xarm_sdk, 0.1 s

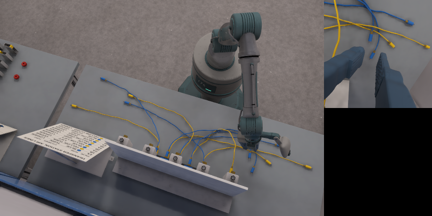R 437 415 174, -9 28 -96, -34 90 29, 26. Base. Camera 898 319 1437, -27 -26 -93, -60 80 -5
arm.set_servo_cartesian([436.8, 414.7, 173.5, 163.2, 0.9, -159.5])
arm.set_gripper_position(241)
base.move(0.0, 0.0, 0.0)

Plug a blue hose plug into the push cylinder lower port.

arm.set_servo_cartesian([418.5, 421.6, 127.2, 161.2, 0.3, -158.1])
base.move(0.1, 0.0, 0.0)
